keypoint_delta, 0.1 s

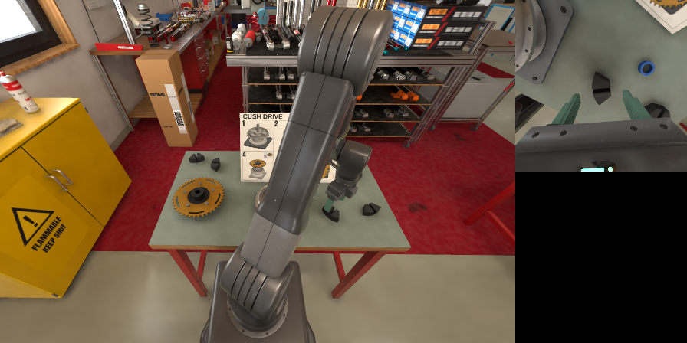R 284 615 452, 0 100 0, 79 0 61, 73. Base. Head 0 45. Camera 693, 0 71 71, 100 0 0

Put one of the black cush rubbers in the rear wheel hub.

R500502500500500499500500500 B500500500
